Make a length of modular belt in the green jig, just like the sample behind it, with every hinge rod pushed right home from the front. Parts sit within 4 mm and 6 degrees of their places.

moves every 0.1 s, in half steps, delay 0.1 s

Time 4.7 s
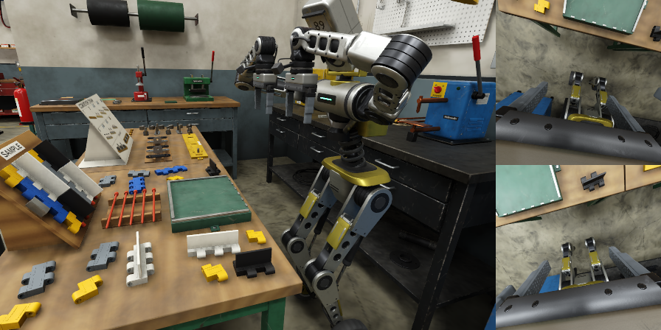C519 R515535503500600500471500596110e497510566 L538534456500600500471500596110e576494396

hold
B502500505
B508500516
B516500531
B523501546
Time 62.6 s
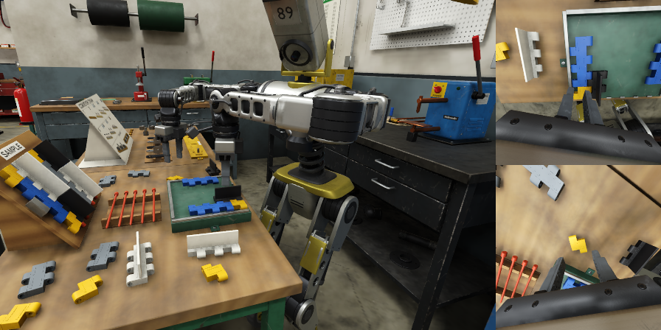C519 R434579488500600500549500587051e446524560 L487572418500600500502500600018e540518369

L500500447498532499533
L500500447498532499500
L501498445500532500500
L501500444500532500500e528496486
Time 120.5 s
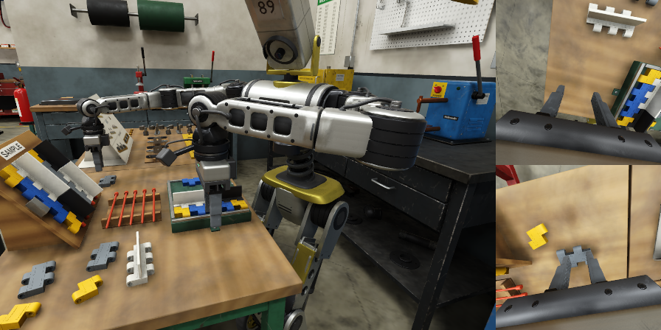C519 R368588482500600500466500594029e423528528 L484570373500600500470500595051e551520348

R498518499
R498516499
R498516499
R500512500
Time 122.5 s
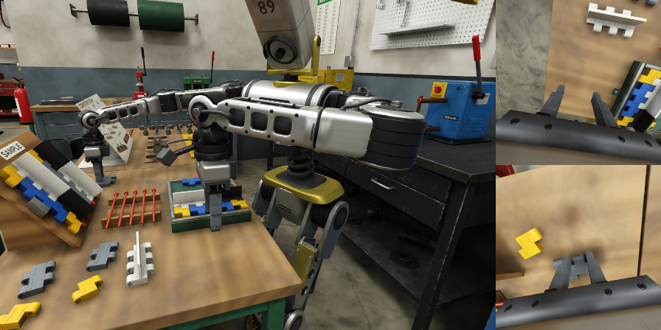C519 R367597482500600500466500594029e423531526 L484570373500600500470500595051e551520348

R500510500
R500510500
R498506499
hold
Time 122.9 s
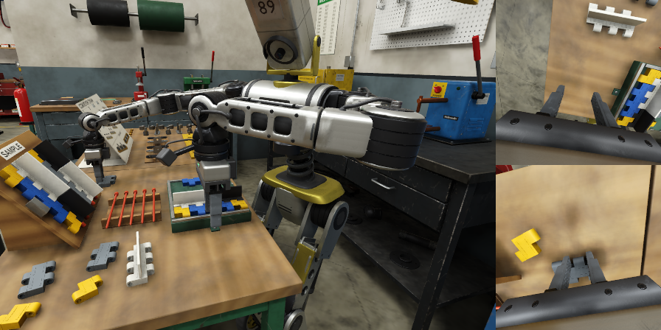C519 R367599482500600500466500594029e423532526 L484570373500600500470500595051e551520348

R500500500
hold
hold
R500500500500500500471
hold
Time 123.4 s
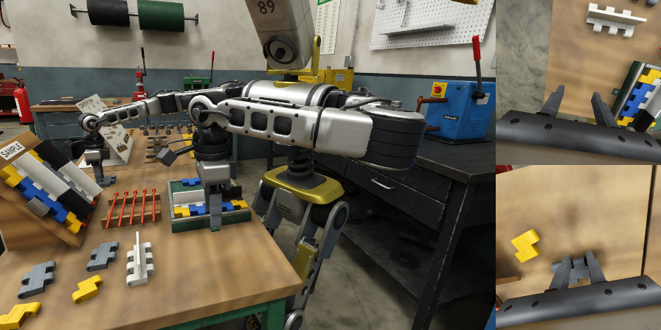C519 R367599482500600500466500594025e423532525 L484570373500600500470500595051e551520348

hold
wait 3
R500490500
R502476501
R502456501
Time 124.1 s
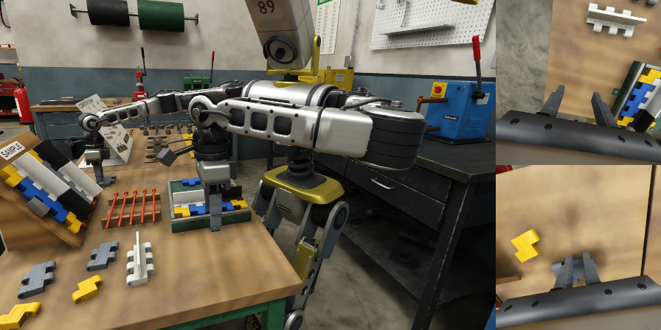C519 R367599482500600500466500594018e423532525 L484570373500600500470500595051e551520348

R502438501
R507422499500506500500
R519418493500514500500
R535444490500522500500
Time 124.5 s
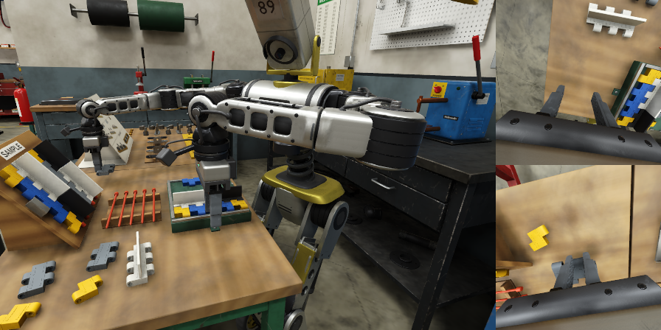C519 R368583481500600500469500595018e423527529 L484570373500600500470500595051e551520348

R547478488500530500500
R551498488501534498500
R553504489501534498500
R553504489500534500500
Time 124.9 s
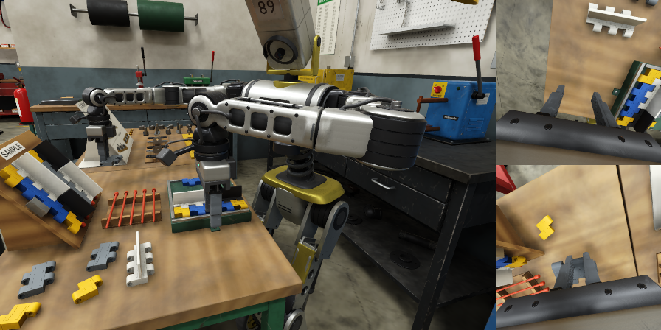C519 R378578479500600500491500600018e426526534 L484570373500600500470500595051e551520348

R553502489498534499500
R552500486499534497500
R552500486501534498500
R555500485500534500500
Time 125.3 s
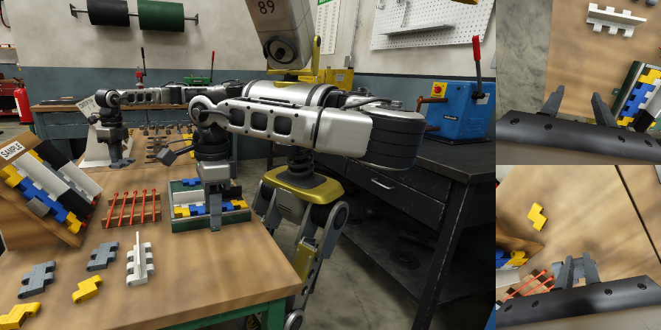C519 R389579476500600500514500599018e427526538 L484570373500600500470500595051e551520348

R559498487500534500500
R558500489501534498500
R554502487499534497500
R552502486498534499500
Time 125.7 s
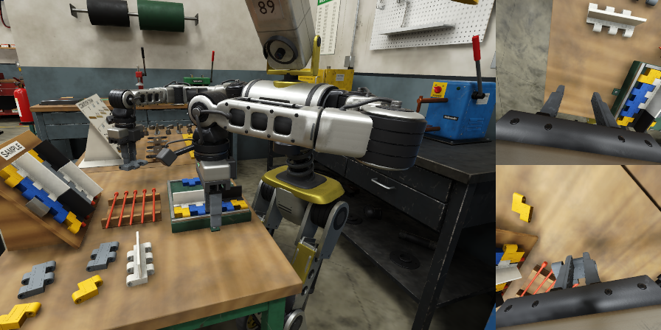C519 R401579473500600501539500592018e429526540 L484570373500600500470500595051e551520348

R554500487500534500500
R555500485500534500500
R557502480500534500500
R565502468500534500500e488498479
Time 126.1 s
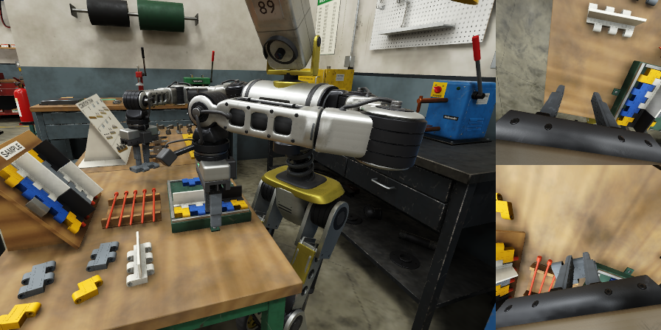C519 R413579470499600500562500579018e429526541 L484570373500600500470500595051e551520348

R572502458501532498500
R578498450498530499500
R582498445498528499500
R582496445500528500500
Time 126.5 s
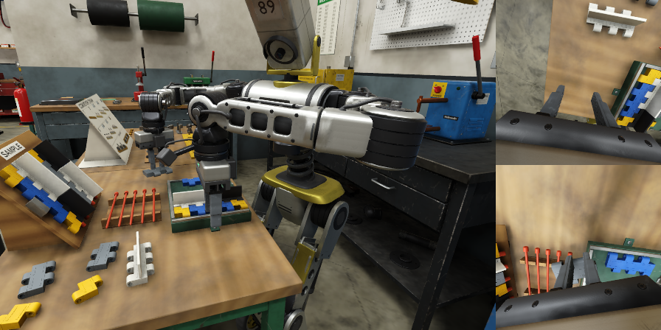C519 R431579460499600500581501559018e424527530 L484570373500600500470500595051e551520348

R582496445500528500500
R578498445498528499500e481504415
R572502447498528499500
R558510454498522499500
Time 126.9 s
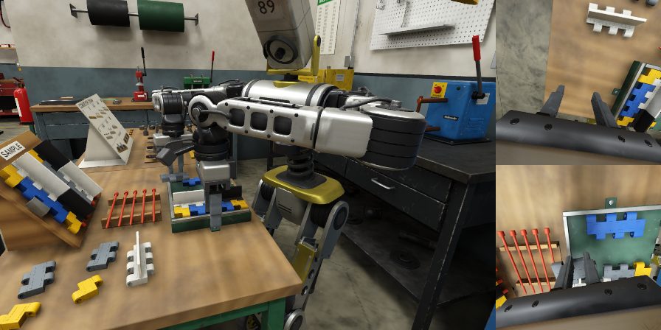C519 R449578448499600500591501541018e419529511 L484570373500600500470500595051e551520348

R542520466501516498500
R522524481501510498500
R507524494
R500522500
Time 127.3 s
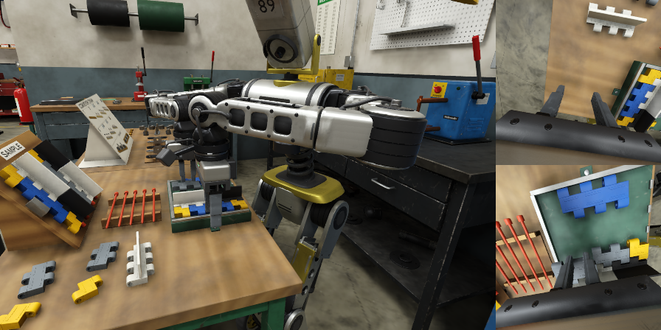C519 R457582441500600500595500531018e419532503 L484570373500600500470500595051e551520348

R498520499
R498514499
R500510500
R500508500
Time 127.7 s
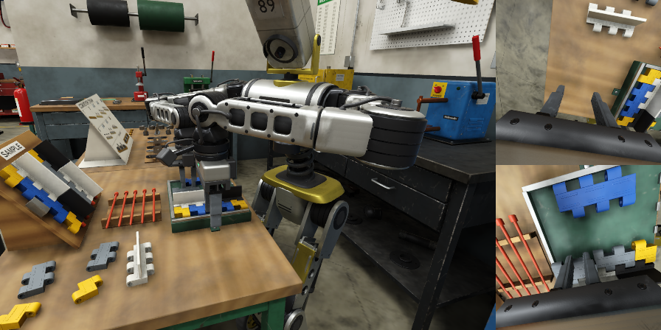C519 R457586441500600500595500531018e419534503 L484570373500600500470500595051e551520348

hold
R500502500
hold
hold
